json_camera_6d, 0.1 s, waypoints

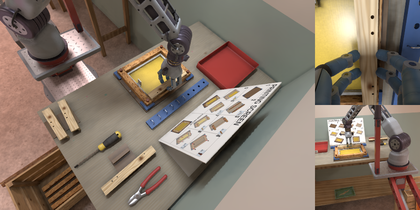R 51 -110 753, -10 43 90, 65 71 -27, 26, tips 18 -20 146, 18 22 146, -18 22 146, -18 -19 146. Base. Camera 1505, 10 -43 -90
{"arm": {"position": [0.051, -0.110, 0.753], "rotation": [0.756, -0.555, 0.346, 0.647, 0.714, -0.268], "gripper": 0.026, "thumb": [0.018, -0.020, 0.146], "index": [0.018, 0.022, 0.146], "middle": [-0.018, 0.022, 0.146], "ring": [-0.018, -0.019, 0.146]}, "base": [0.000, 0.000, 0.000]}

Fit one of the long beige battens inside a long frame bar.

{"arm": {"position": [0.051, -0.109, 0.755], "rotation": [0.762, -0.549, 0.344, 0.640, 0.719, -0.271], "gripper": 0.011, "thumb": [0.018, -0.001, 0.137], "index": [0.018, -0.008, 0.133], "middle": [-0.018, -0.006, 0.134], "ring": [-0.018, 0.008, 0.134]}, "base": [0.000, 0.000, 0.000]}
